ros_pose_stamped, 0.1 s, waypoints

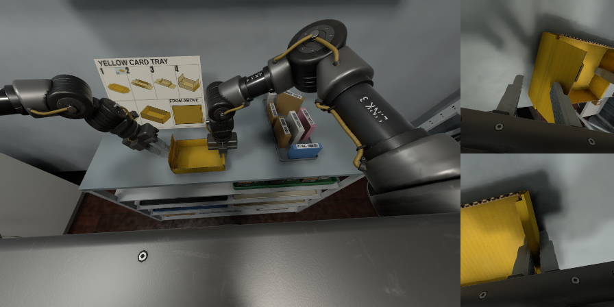R 467 8 17, 0 0 -100, 2 -100 0, 9. L 459 244 83, 1 -42 -91, 2 -91 42, 40. Base. Head -3 58. Camera 117 -4 584, 53 -3 -85, -5 -100 0
right_pose: {position: {x: 0.4671, y: 0.0085, z: 0.0175}, orientation: {x: -1.000, y: -0.010, z: -0.001, w: 0.001}}
right_gripper: {position: 0.0087}
left_pose: {position: {x: 0.4592, y: 0.2438, z: 0.0832}, orientation: {x: 0.976, y: 0.013, z: 0.003, w: 0.216}}
left_gripper: {position: 0.0396}
base: {forward: 0.0000, left: 0.0000, turn_left: 0.000}
head: {pan: -0.052, tilt: 1.014}

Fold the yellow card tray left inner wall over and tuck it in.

right_pose: {position: {x: 0.4673, y: 0.0087, z: 0.0103}, orientation: {x: -1.000, y: -0.009, z: 0.000, w: 0.005}}
right_gripper: {position: 0.0002}
left_pose: {position: {x: 0.4619, y: 0.2300, z: 0.0775}, orientation: {x: 0.977, y: 0.012, z: 0.003, w: 0.213}}
left_gripper: {position: 0.0502}
base: {forward: -0.0001, left: 0.0000, turn_left: 0.000}
head: {pan: -0.042, tilt: 1.007}
